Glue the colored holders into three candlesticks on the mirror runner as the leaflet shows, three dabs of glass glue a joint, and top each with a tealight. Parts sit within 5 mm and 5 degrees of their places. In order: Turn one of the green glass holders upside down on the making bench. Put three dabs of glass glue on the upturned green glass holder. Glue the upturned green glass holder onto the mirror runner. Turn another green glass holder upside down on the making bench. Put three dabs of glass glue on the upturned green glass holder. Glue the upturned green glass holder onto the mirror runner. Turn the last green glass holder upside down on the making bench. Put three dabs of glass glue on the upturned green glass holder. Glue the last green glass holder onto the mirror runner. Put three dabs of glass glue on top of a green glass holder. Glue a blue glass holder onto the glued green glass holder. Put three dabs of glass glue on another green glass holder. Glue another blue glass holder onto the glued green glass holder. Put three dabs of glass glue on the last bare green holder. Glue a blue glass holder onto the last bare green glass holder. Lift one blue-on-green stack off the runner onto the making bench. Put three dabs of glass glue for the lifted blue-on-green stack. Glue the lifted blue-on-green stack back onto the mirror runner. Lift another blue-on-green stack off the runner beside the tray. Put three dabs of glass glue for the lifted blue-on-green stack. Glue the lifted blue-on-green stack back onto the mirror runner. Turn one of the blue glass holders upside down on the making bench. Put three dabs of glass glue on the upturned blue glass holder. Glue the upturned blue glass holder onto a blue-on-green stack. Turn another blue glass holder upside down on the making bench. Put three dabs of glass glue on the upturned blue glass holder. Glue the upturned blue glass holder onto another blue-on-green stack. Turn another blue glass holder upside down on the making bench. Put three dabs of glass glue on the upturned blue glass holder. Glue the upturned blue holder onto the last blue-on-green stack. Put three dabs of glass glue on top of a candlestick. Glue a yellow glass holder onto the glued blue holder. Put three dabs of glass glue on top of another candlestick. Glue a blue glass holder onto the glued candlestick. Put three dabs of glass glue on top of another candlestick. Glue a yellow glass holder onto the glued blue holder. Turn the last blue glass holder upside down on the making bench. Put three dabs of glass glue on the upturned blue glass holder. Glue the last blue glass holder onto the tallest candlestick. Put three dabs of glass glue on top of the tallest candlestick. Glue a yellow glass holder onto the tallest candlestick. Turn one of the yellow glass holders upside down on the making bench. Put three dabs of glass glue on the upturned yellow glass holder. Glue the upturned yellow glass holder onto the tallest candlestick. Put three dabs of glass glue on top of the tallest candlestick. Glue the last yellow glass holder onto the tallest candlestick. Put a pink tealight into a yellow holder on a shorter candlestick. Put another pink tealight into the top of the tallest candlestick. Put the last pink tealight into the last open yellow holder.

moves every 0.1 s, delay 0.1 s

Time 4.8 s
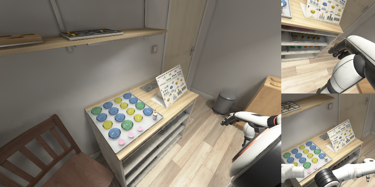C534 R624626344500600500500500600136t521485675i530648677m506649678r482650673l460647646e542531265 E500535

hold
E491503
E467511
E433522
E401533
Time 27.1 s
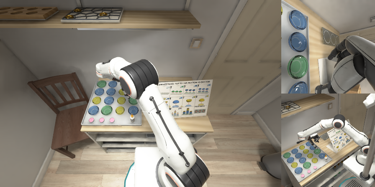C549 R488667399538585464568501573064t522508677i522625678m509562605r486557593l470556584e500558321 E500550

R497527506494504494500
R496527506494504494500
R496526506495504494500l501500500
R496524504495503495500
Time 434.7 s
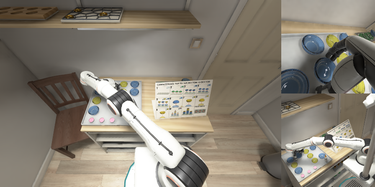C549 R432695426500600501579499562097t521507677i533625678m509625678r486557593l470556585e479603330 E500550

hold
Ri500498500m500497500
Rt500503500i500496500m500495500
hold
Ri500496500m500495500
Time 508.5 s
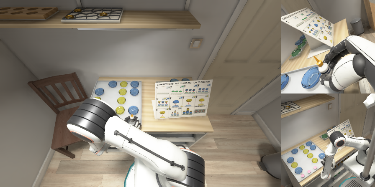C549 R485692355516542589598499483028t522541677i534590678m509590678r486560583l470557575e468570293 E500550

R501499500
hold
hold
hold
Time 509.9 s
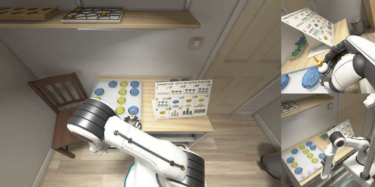C549 R485692355516542589598499483035t521538677i534593678m509594678r486560583l470557575e468570293 E500550

Rt500487500i500515500m500514500r500501505l500499505
Rr500501504l501499505
Rr500500503
Rr500499502l501500503
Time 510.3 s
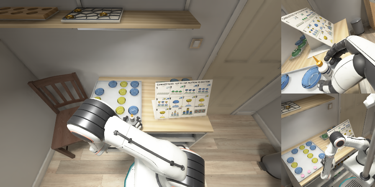C549 R485692355516542589599499483063t521524677i534609678m509609678r486560589l470556582e468570293 E500550

Rr500499502
Rl500500502
Rr500499502
hold
Rr500499501
Rr500499501
Rr500499501
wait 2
R500497497t500496500i500504500m500504500
R499495493t500490500i500510500m500510500
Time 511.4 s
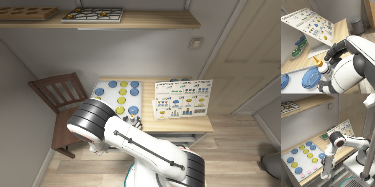C549 R485692355516542589599499483065t521523677i534609678m509610678r486557594l470555585e468570293 E500550

R499491487t500485500i500515500m500515500
R498487482
R497484479501501501500
R497484480502502502500
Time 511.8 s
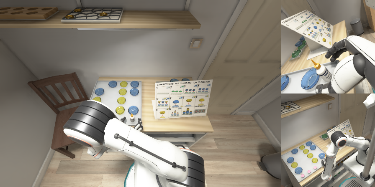C549 R484688350516542589599499483093t521510677i534624678m509624678r486557594l470555585e469566288 E500550

R497486485504504504500
R497489490506506506500
R497492494509508509500
R497495497510509510500
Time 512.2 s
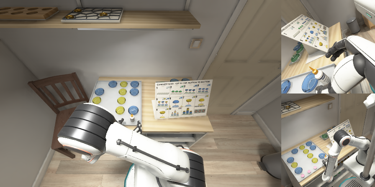C549 R482682343518538591597506478096t521508677i534625678m509625678r486557594l470555585e471562283 E500550

R497496498511510511500
R496496497511509511500
R496495497510509511500
R497495496510509511500
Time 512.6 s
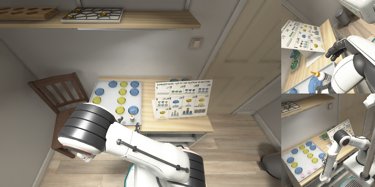C549 R481679342526526593591526467096t521508677i534625678m509625678r486557594l470555585e471562284 E500550

R497495497510509511500
R497496496511509511500
R496496497510509511500
R496496497510509511500
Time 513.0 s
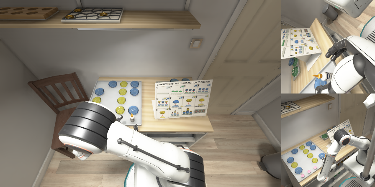C549 R479677340536517592579547461096t521508677i534625678m509625678r486557594l470555585e472562284 E500550

R496495497510509512500
R497496497510509511500
R497495497510509511500
R496495497510509512500
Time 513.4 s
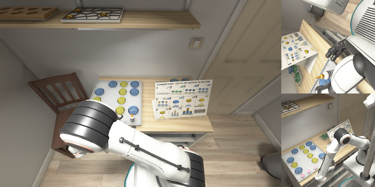C549 R478675339546509588564565460096t521508677i534625678m509625678r486557594l470555585e473560285 E500550

R495495498510508512500
R495495498510508512500
R496494498510508512500
R496493498510508512500
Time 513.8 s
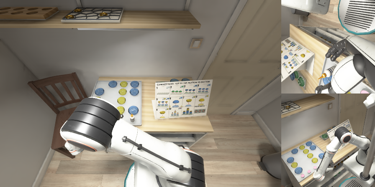C549 R476672337557505582546581464096t521508677i534625678m509625678r486557594l470555585e475558285 E500550

R496493498509508513500
R496493498509507513500
R496493499509507513500
R496493499509507513500
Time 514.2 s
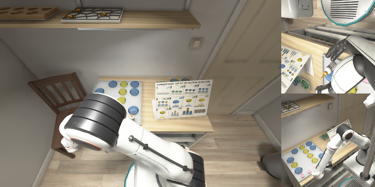C549 R474670336566504575525593473096t521508677i534625678m509625678r486557594l470555585e479553284 E500550

R496493500509506514500
R496492500508506514500
R496492500508506514500
R496492501508506515500
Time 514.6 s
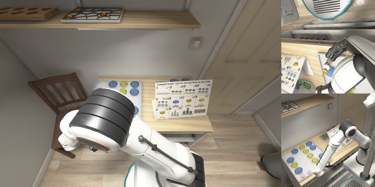C549 R472667336572509569503599485096t521508677i534625678m509625678r486557594l470555585e485548283 E500550

R497492501508506516500
R497492502507506516500
R497492502507505515500
R497493503506505515500
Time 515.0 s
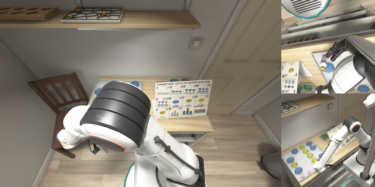C549 R471664336575518564479598498096t521508677i534625678m509625678r486557594l470555585e493542281 E500550

R497493502506505516500
R498492502506505516500
R498493502505505515500
R499495502504504512500
